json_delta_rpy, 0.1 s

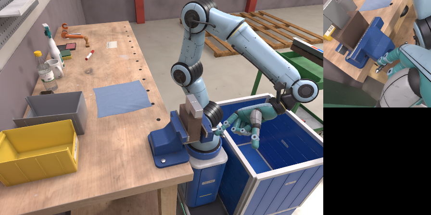R 275 270 98, 68 55 -48, 41 -83 -38, 81, tips 18 -13 147, 27 129 147, 7 42 86, -10 39 80, -23 40 74. Camera 636 685 639, -18 -75 -63, -97 25 -2

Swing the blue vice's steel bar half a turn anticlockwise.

{"arm": {"position": {"x": -0.8, "y": 2.4, "z": -11.3}, "rotation": {"roll": -0.9, "pitch": -0.3, "yaw": 0.2}, "grip": 0.69}}
